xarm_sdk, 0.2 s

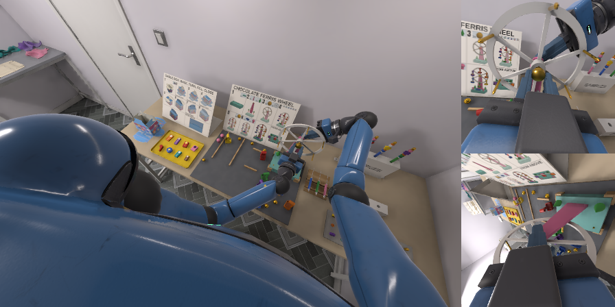R 678 -82 246, -5 71 -71, -1 -71 -71, 0. L 607 -70 229, 99 -11 -7, -11 -99 -1, 26. Base. Camera 93 31 823, 49 24 -84, 44 -90 0
right.set_servo_cartesian([678.2, -81.7, 245.9, -134.9, 2.4, 1.7])
right.set_gripper_position(0)
left.set_servo_cartesian([607.0, -69.9, 229.1, -174.0, -85.9, -12.2])
left.set_gripper_position(239)
base.move(0.0, 0.0, 0.0)

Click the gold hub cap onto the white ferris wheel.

right.set_servo_cartesian([678.3, -81.7, 245.9, -134.9, 2.4, 1.7])
left.set_servo_cartesian([606.8, -69.9, 229.0, -174.3, -85.9, -11.9])
left.set_gripper_position(185)
base.move(0.1, 0.0, 0.0)
